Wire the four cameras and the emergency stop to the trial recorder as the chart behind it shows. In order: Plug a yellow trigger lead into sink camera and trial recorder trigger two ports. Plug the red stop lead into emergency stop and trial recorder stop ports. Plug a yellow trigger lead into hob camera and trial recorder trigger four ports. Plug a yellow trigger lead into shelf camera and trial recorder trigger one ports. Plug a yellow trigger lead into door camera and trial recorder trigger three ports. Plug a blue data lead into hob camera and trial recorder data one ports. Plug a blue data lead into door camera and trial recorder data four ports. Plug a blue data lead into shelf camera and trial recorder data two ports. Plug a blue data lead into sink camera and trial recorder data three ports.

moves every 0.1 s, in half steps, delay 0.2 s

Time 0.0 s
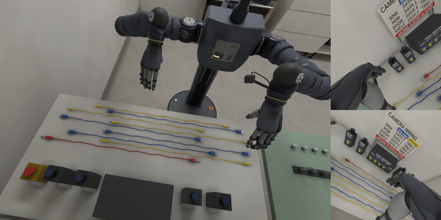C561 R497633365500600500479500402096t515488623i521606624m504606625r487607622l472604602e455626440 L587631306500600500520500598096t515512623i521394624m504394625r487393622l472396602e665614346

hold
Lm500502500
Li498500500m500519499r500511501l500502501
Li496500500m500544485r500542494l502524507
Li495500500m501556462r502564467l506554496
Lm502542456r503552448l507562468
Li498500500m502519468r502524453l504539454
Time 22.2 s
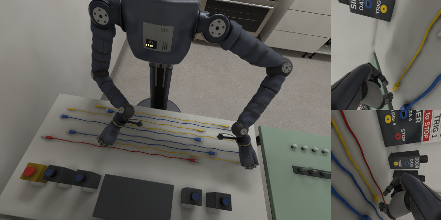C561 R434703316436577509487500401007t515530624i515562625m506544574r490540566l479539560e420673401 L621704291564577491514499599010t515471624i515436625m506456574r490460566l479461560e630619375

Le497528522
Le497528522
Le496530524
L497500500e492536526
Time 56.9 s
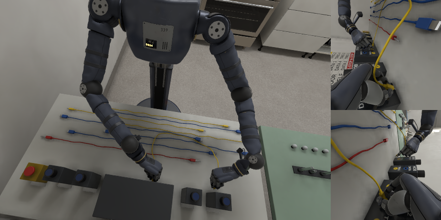C561 R499702269498576436600500496001t525537623i516561626m507545562r490544556l478542551e425650358 L573703263489577437598500482000t514462624i524444626m507455562r490456555l478457550e603652364

R501500502i500501500 L502514529500496500500m500500501l500501501
R502500509499506496500t496497501m500499504r500498503l500498502 L502516526t503491498i501510497r500500501
R501500514499510488500t493497501r500499503l500499503 L501518524l501501501
R499500516499512486500t493497501i500501500m499499508r500498506l501498505 L501518524t502491497m500500501l501500501
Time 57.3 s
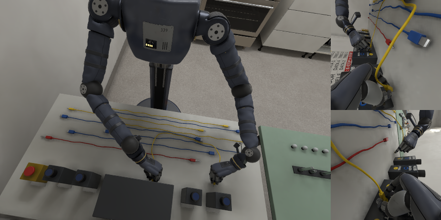C561 R499702269497576435600499495004t525534623i515563626m507545563r490544556l478542551e425650358 L574706269491577436599500486000t513464624i516443626m507455562r490457555l478458550e605653369

R501500514499512488500t494498501m499500505r500499504l500499503 L502514522e510500520
R500500510499508493500 L501508514r500501501
R500500503t498499500m500500502r500500502l500500502 Lm500500501
Rm500500502r500500502 Lt503489497i502511496
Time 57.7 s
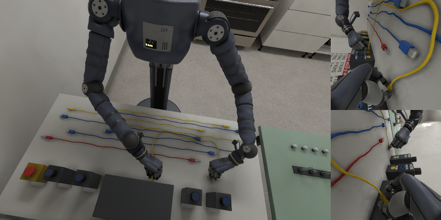C561 R499702272499576435599490486008t516531625i516564626m506544570r490541562l478540556e424656364 L574709274491576436599500486000t513464624i516443626m507455563r490457556l478458551e608654374

Rm500500502 Lt503487496i502513495r500500499
Rt499500500m500500502r500500502l500500502 Lt503486496i502514495m500500499
Rm500500502 Lt503484495i502516494
Rm500500502r500500502 L500500500500500500500t503483495
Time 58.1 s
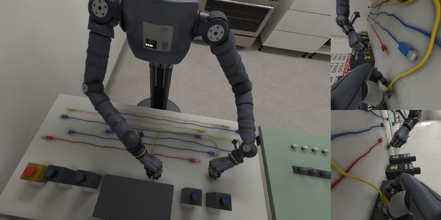C561 R499702272499576435598490486008t516530624i516564626m506544572r490541564l478540557e424656364 L574709274491576436599500486000t513464624i517444626m507455564r490457556l478458551e608654374

Rr500499501l501500501
Rr500499501
Rl501499501
R500500500499500498500t500505500i500494500 Lt502490497i501510497
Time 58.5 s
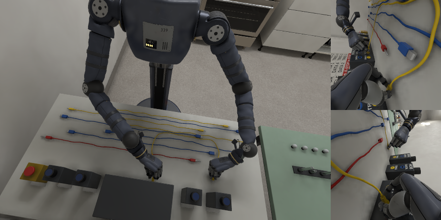C561 R499702272499576435599490486008t515530624i516564626m506544574r490541566l478540559e424656364 L574709274491576436599500486000t513464625i516444626m507455563r490457556l478458551e608654374

R500500500498500491500 Lt500498500i500502500
R498502501499500488500t500505500i500494500 Lt500501500i500499500
Rt500505500i501494500 Lt500503500i500498500
Rt500502499i500497499 L500500500t501503499i500497499
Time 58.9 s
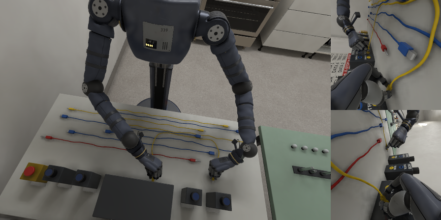C561 R499702272503575434598485486002t515534625i516559626m506544574r490540566l479539560e423656365 L574709274491576436599500486002t513465625i516443626m507455563r490457556l478458551e608654374

R500500500t501508497i502490496m500500499r500500498l500501498 L502502503t501505499i499494499m500500502r500501501l500501501
Rt502514494i503485493m500500497r500500497l500500497 L502504506i499494499r500503503l500500503
Rt502517494i503483493l501500497 L502504506t501502500m500501507r500502506l500502505
Rm500500497r500500497l501500497 L501502507m500503506l500501503
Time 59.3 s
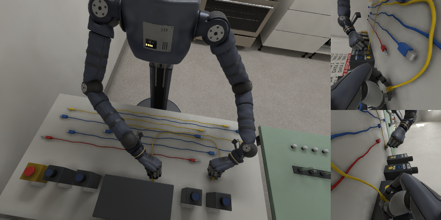C561 R499702272503575434598484486000t515535624i516557625m506544574r490540565l479539559e423656365 L575709274491576436599500486007t513469624i515439625m507455564r490458557l478459552e608654375

Ri502485494m500500497r500500497 Lt501499500m499501507r500500503l501502505
Rm500500497l500500498 Lm499500505r500500502
Rm500500497r500500497l500500498 Lt501497500i500501500r500500504
Lt501492498i501506498m500500501r500500502
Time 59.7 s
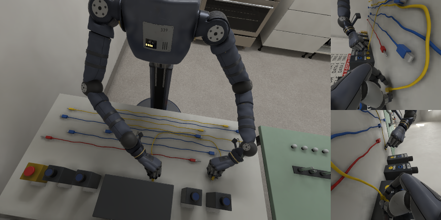C561 R499702272503575434598484486000t515536624i516556625m506544569r490540561l479539555e423656365 L575709275491576436599500486009t514470624i515436625m506457572r490460562l479461558e608654376

Rt503516494m500500497r500501497l500501498 L500502500500502500500t502487497i502511497m500500497r500499498l500500498
L504500499500512500500t502488496i502512496r500500497l501500497
L506500498500522500500t501494498i501507498m500500497r500500497
Rm500500497r499501498l500501498 L508502497502530499500t500497499i500504499m500500497r500500497l501499498
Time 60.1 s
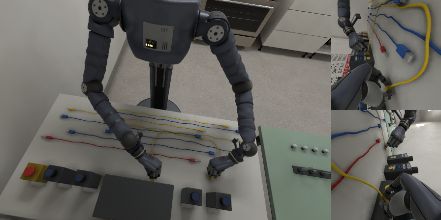C561 R499702272503575434598484486000t515536624i516556625m506544567r491540558l479540553e423656365 L575709275489576436599500484000t515463623i516440624m506457571r490460563l479461558e608654375

L508502497502532499500t500499500i500501500m500500497l500500498
L506502498500532500500t500499500i500502500m500500497r500500497l500500498
Rm500501499r500502499l500501499 L506502498500532500500t500499500m500500497r500499498l500500498
L504504499502530499500t500500501i500501500m500499498
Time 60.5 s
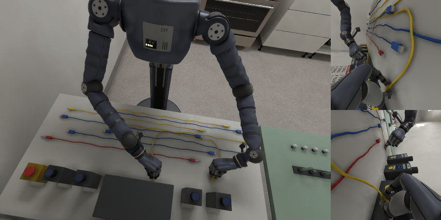C561 R499702272503575434598484486000t515536624i516556625m506544563r490541556l478541551e423656365 L576709275474576441592500460000t515463623i516440624m506457567r490460559l479461554e605651366

L503504498502524499500t500501500m500499500l500499499
L502504499502514499500t500501500m500500502r499499501l500499501
Lt500501500i500500501m500500503r499500503l500500502
Li500499501m500500503l500500503
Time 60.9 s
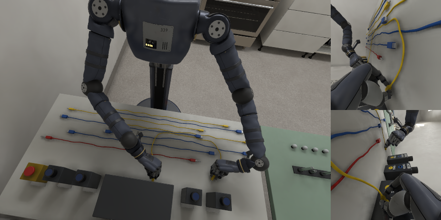C561 R499702272503575434598484486000t515536624i516556625m506545563r490543556l478542551e423656365 L576709274464576446583500444002t515464623i516440624m506456566r490459558l479460553e601648357

Lm500500503r500501503
Lt500497499i500502499m500500503r500501503l501501502
Lt501492498i501507498m500500501r500500501l501500500
Lt502486496i502512496m500500497r500499498l500500498
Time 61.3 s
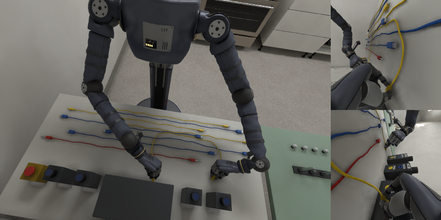C561 R499702272503575434598484486000t515536624i516556625m506545563r490543556l478542551e423656365 L576709274464576447583500444002t515465624i516440625m506456570r490459562l478460556e601648357

L501504502i502513495m500500497r500500497l500500498
Li502513495m500500497r500500497l500499498
Lm500500497r500499497l501499498
Lt501489496r500499497l501499498
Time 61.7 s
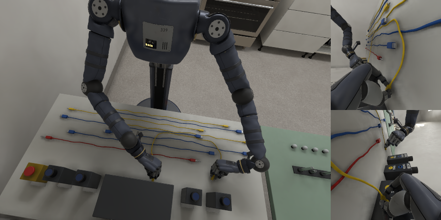C561 R499702272503575434598484486000t515536624i516556625m506545563r490543556l478542551e423656365 L576709274464576447583500444000t515462623i516441624m507456567r490459560l478460555e601648357

Lm500500497l500499498
Lm500499498r500499498l500499498
L500498500500496500500t501487495i502515494m500499498
L499486498500492500500i503515494
L498476497499484498500t501488496i502514495r500499499
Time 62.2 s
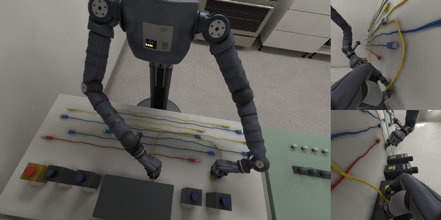C561 R499702272503575434598484486000t515536624i516556625m506545563r490543556l478542551e423656365 L576709275464577447583501445000t515462623i516441624m507455564r490458557l478458551e602648358

L497474492499476498500t500493498i501508498
L494478492500470500500t501492498i501509498
L491482489500466500500t501496499i501505499
L492488486498464501500i501506498
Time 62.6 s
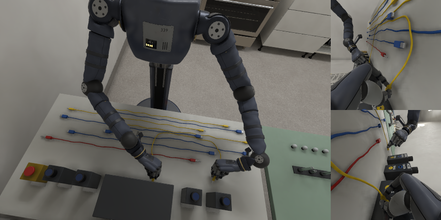C561 R499702272503575434598484486000t515536624i516556625m506545563r490543556l478542551e423656365 L576705273472577442590500456000t515462623i516441625m507455563r490457556l478458551e605649362

L491490482498466501500
L490494480498474501500t500493498i501507498e505502509
L492496476500484500500
L494498476500492500500
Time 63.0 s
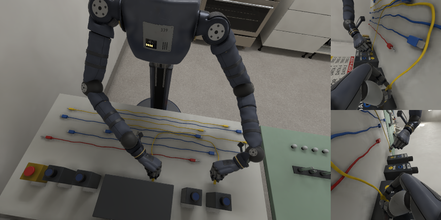C561 R499702272503575434598484486000t515536624i516556625m506545563r490543556l478542551e423656365 L574702269487577437598500480000t515463624i516441625m507455563r490457556l478458551e607651369

hold
hold
hold
L500498500
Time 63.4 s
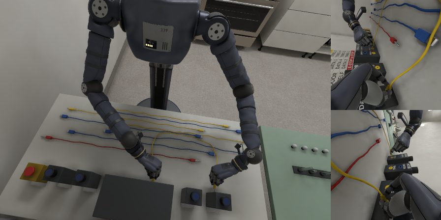C561 R499702272503575434598484486000t515536624i516556625m506545563r490543556l478542551e423656365 L573702266491577436599500486000t515462624i516441625m507455563r490457556l478458551e606651367

hold
L502498499t501493498i501508497
L505498496
Rt504516495 L504496495
L499498493
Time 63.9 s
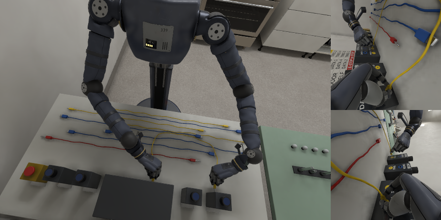C561 R499702272503575434598484486000t515536624i516556625m506545563r490543556l478542551e423656365 L574702266491577436599500486000t515463624i516441625m507455563r490457556l478458551e606651367

L498500494
L497500492
L497500492
L495500491
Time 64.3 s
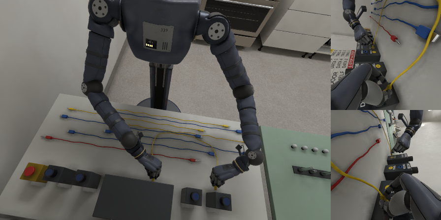C561 R499702272503575434598484486000t516536624i516556625m506545563r490543556l478542551e423656365 L574701264491577436599500486000t515463624i516441625m507455563r490457556l478458551e605651365

hold
L498498497t500490497i501509497
Lt500488496i502511497
Lt500486495i502513496
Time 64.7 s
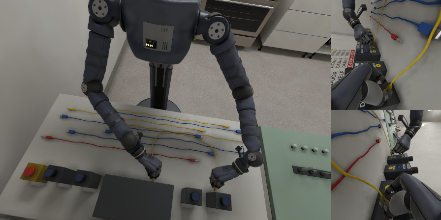C561 R499702272503575434598484486000t516536624i516556625m506545563r490543556l478542551e423656365 L573701263491577437599500486000t516463624i516441625m507455563r490457556l478458551e604651364

Rt503518493i503483493 Lt501483494i503517494
Rt505529486i506472486r500500501l500500501 Lt502473487i505527487m500500501r500500501
Rt506536481i508466480 Lt504466482i507534481
L498500497t504466481r499500500
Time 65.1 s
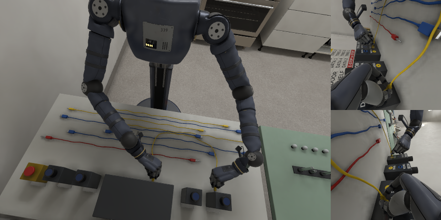C561 R499702272503575434598484486000t515536624i516556625m506545563r490543556l478542551e423656365 L573701263491577437599500486000t516462624i516442625m507455563r490457556l478458551e604651364

R500498500i508465479r500500499 Li507534480m500500499
R500498497l501500499 L499498496
L498498494i507535480
R499500493500498500500 L497500490500502500500
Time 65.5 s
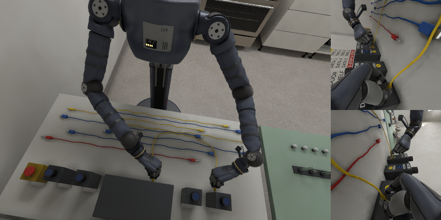C561 R499702272503575434598484486000t516537624i516556625m506545563r490543556l478542551e423656364 L573701263491577437599500486000t516461623i516442625m507455563r490457556l478458551e604651364

R496500488500494500500 L499500486500506500500
R495500484500492500500 L501500482500508500500
R492502481500492500500 L501502482500508500500
R490502477500492500500 L498502478499508498500
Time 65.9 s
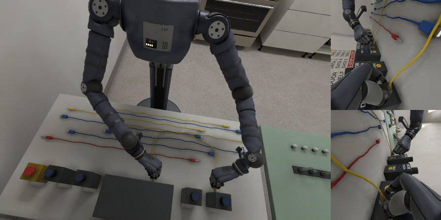C561 R499702272505576435598484489000t517537624i516556625m506545563r490543556l478542551e423654363 L573701262489577437599500483000t516460623i516442625m507455563r489457556l478458551e603650362

R489502473499492498500 L499502476499508498500
R490502470t500534482 L499502473498506501500t502468482
R488504469 L498504471
R490504470 L498504471
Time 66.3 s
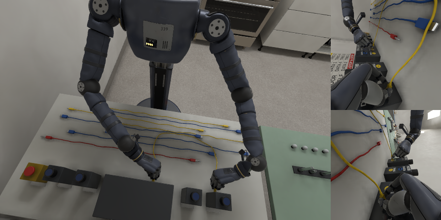C561 R499702271510576435599484496000t522538623i516556625m506545563r490543556l478542551e422650359 L573701261485577438597500476000t518460623i516441625m507455563r489457556l478458551e600649357

R490504470498502501500 Lt500468483
R489504473t498533482
hold
R493504478 L499502483
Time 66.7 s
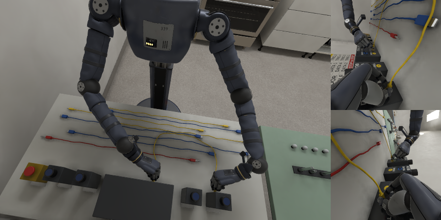C561 R499702270510576436599484497000t524539623i516556625m506545563r490543556l478542551e422650359 L573701260484577438597500475000t518460623i516441625m507455563r489457556l478458551e599648355

R495504484 L499502488
R495504486 L497502490
hold
hold
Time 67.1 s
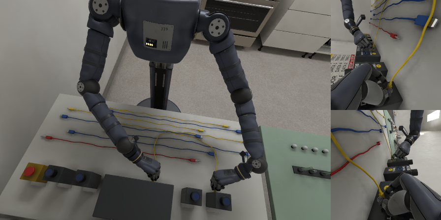C561 R499701270510576435599484497000t524539623i516556625m506545563r490543556l478542551e422650359 L573701260484577438597500475000t518460623i516441625m507455563r489457556l478458551e600649357

R497504487503502513500t497521491i504477490e504482482
R500504487502502526500t500504499i501496499
R503504490503502530500t500499500i500501500 Lt499468483i507536479
R502504493505502529500t500498500i499502500
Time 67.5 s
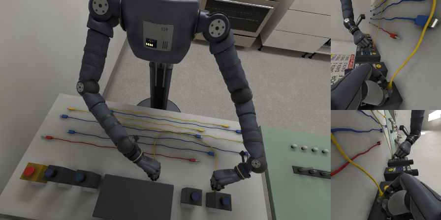C561 R499701270507576436599488497000t524539623i516557625m506545563r490543556l478542551e422648358 L573701260484577438597500476000t518460623i516442625m507455563r489457556l478458551e600649357

R499504493503502520500t499497500i499503500
Rt499497500i499503500
Ri499503499
R499502498
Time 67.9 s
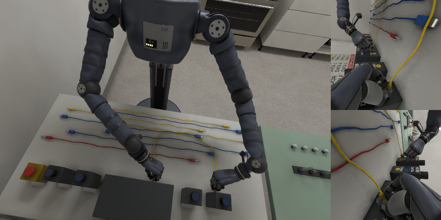C561 R499702270491577437600508496002t525535623i516560626m506545563r490543556l478542551e425645354 L573701260484577438597500476000t518460623i516441625m507455563r489457556l478458551e601649357

R501504504499504496500t496498501i500502500m500498503r500498504l500498504
R502504509498510491500t494498501m500499503r500499503l500499503
R501504512497514490500t493497501m500499507r500498507l501498506
R500502510495512491500t495498500m500500504r500499504l500499503
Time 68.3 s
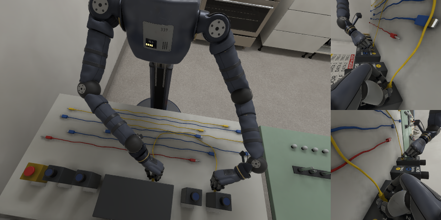C561 R499702270491577437600507494005t524533623i515562625m506545563r490542556l478541551e425646355 L573701260484577438597500476000t518460623i516441625m507455563r489457556l478458551e601649357

R499502506498506494500t497499500 Lt498468483
R500502500t498499500m500500502r500500502l500500502
hold
Rt499500500m500500502r500500502
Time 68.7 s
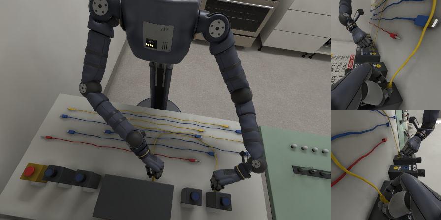C561 R500702273491576436599500486008t517531624i515563625m507543569r490540562l478539556e424651359 L573701260484577438597500476000t517460623i516441625m507455563r489457556l478458551e600649357

Rm500500502r500500502l500500502
Rm500500502r500500502
R498504494m500500502
Rm500500502
Rl501500500
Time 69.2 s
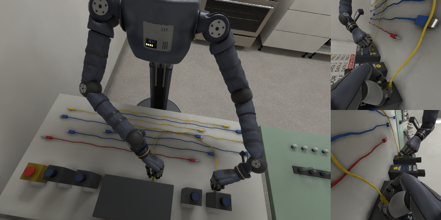C561 R500702273491576436599500486008t515530624i515563625m507543572r490540565l478539559e424651359 L573701260484577438597500476000t517460623i516441625m507455563r489457556l478458551e600649357

hold
hold
R498504497499500493500t500505500i500495500
R498504497499500486500 Lt497468483i507536478
R495502496497502482500
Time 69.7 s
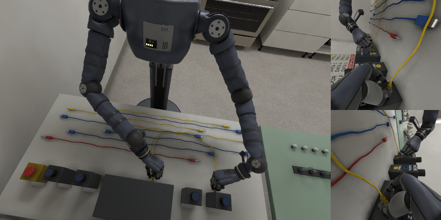C561 R500702272491576436599500486008t515530624i515563625m507543574r490540566l479539559e424651359 L573701260484577438597500476000t517460623i516441625m507455563r489457556l478458551e600649357

R495502496497502482500t500504500i501495500
R498502497499500488500t499501500i500499500
R498502497t500507498i501493498m500500499r500500499l500500499
Rt501513495i502487495m500500497r500500497l500500497
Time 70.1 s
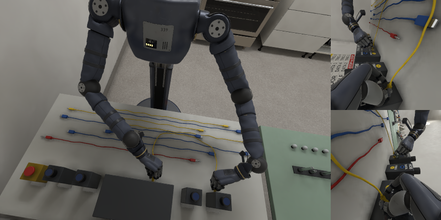C561 R499702272501576435598487486001t515535625i516558626m507543574r490540566l479539559e421652361 L573701260484577438597500476000t517460623i516442625m507455563r489457556l478458551e600649357

Rt502516494i503484493
Rm500500497r500500497
Rt502516494i503483493m500500497r500500497l501500498
R502504499i503484494m500500497l501501498
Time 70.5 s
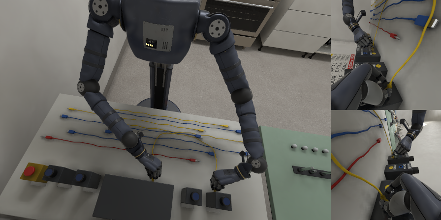C561 R499702272501575434598486486000t515536624i516557625m507543571r490540563l479540557e421652361 L573701260484577438597500476000t517460623i516442625m507455563r489457556l478458551e601649357

Rm500500497r500500497l501501498
Rm500500497r500500497l500500498
R502502499
Rt502515495i501483493m500500497r499501497l500500498
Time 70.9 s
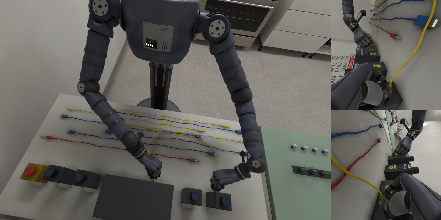C561 R499702272501575434598486486000t515537624i517557625m507543568r491540560l479540555e421652361 L573701260484577438597500476000t517460623i516442625m507455563r489457556l478458551e601649357

hold
Rt503516495i502482493m500501498
Rt505527488i506472486r500502499l500501499
Rt506535481i508465479
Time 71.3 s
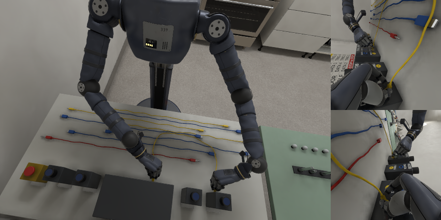C561 R499702272501575434598486486000t515537624i516557625m507544565r490541557l479540552e421652361 L573701260484577438597500476000t517460623i516442625m507455563r489457556l478458551e601649357

R499502496t506536481m500501499
Ri508465479 Lt496468483
R498502494
R498502491
